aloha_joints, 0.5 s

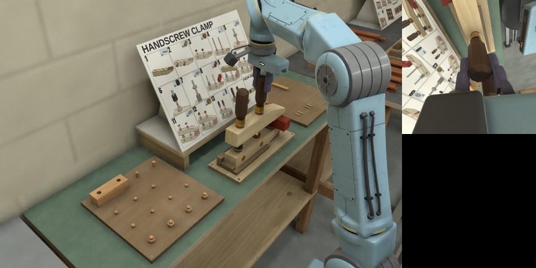R joints 13 15 -19 79 -28 105 35, 472 -208 223, 0 0 -100, -99 16 0, 29. Torso joints 299. Base. Camera 16 562 665, 53 -63 -57, -76 -65 0
[0.223, 0.255, -0.325, 1.384, -0.494, 1.831, 0.612, 0.40, 0.299, 0.000, 0.000, 0.000]

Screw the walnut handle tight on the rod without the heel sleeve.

[0.123, 0.272, -0.511, 1.383, -0.449, 1.849, 1.576, 0.01, 0.299, 0.000, 0.000, 0.000]
